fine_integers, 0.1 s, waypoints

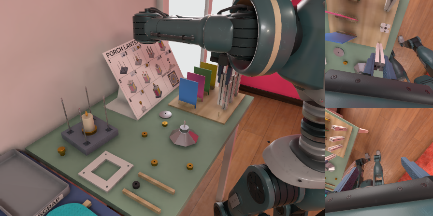R 357 -215 383, 0 0 -100, 0 -100 0, 110. L 355 135 171, 0 0 -100, -66 -75 0, 20. Base. Camera -458 493 614, 82 -12 -55, -15 -99 0
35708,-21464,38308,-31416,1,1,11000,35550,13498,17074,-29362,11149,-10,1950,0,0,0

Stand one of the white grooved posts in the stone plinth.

35728,-21465,38251,-31415,1,0,11000,35242,14150,19074,-29306,11352,2,889,-2,5,-2
